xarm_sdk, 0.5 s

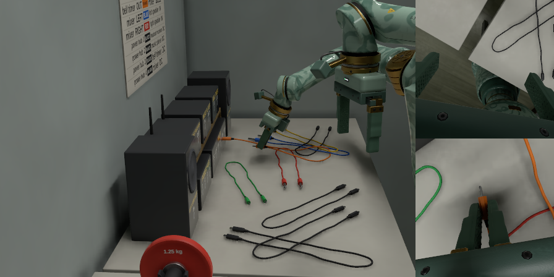R 425 -535 50, 34 -27 -90, -62 -79 0, 10. L 471 214 302, 0 0 -100, 0 -100 0, 110. Base. Camera 934 1148 622, -19 -94 -30, -98 21 -4
right.set_servo_cartesian([425.3, -534.8, 50.4, 180.0, -25.8, -38.1])
right.set_gripper_position(76)
left.set_servo_cartesian([470.8, 213.6, 301.9, 179.8, 0.1, -0.1])
left.set_gripper_position(850)
base.move(0.0, 0.0, 0.0)

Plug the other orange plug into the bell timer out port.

right.set_servo_cartesian([429.3, -620.4, 131.5, 179.9, -27.2, -26.7])
right.set_gripper_position(0)
left.set_servo_cartesian([470.6, 213.5, 302.0, 179.8, 0.1, -0.1])
base.move(0.1, -0.1, 0.0)
